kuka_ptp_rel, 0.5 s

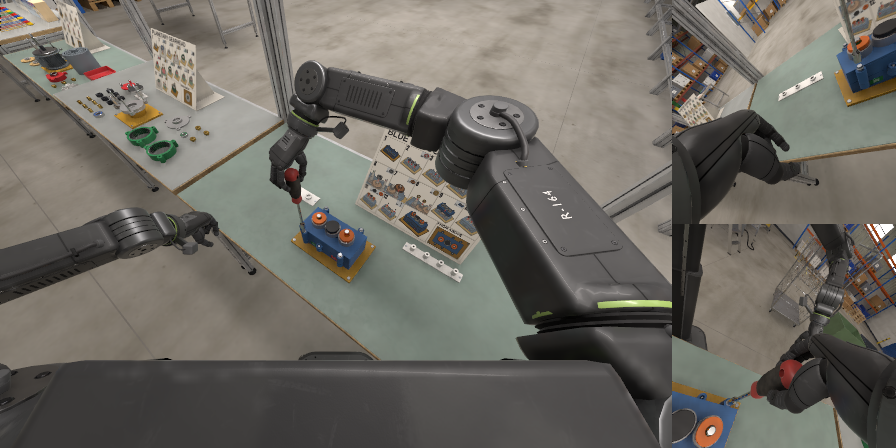R joints 92 2 -95 58 130 -77 -78, 499 102 1168, 0 0 -100, -62 78 0, 27, tips 13 19 104, 20 58 105, 5 59 105, -9 36 47, -18 35 43. L joints 35 87 -61 127 42 -43 50, 421 324 1042, 0 0 -100, -99 17 0, 10, tips 13 -24 105, 13 -56 106, 5 -37 62, -9 -34 55, -18 -33 50. Torso joints 891. Base. Head 0 56. Camera 125 3 1548, 56 0 -83, 0 -100 0

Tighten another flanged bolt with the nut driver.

R: PTP_REL {A1 -0.09, A2 2.18, A3 -0.55, A4 4.08, A5 -0.98, A6 4.24, A7 4.93}
R: GRIP(11.9)
L: PTP_REL {A1 0.01, A2 -0.02, A3 0.01, A4 0.04, A5 -0.03, A6 -0.06, A7 0.03}
L: GRIP(9.6)
